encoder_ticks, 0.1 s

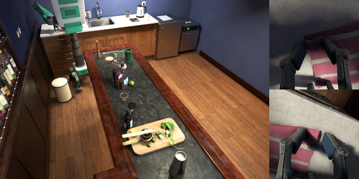R joints 86 -21 78 68 -90 -81 89, 389 194 922, 1 -4 -100, 0 100 -4, 33. L joints 118 17 34 100 -61 -42 -124, 505 184 922, 0 -4 -100, 1 -100 4, 34. Torso joints 381. Base. Camera -2947 513 2069, 69 -38 -62, -49 -87 -1
3031,1808,2936,2819,1028,1125,3060,33,3386,2247,2440,3185,1355,1571,643,34,381,0,0,2048

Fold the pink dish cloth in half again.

3027,1806,2932,2814,1028,1126,3057,33,3380,2247,2439,3181,1355,1573,640,34,380,0,0,2048
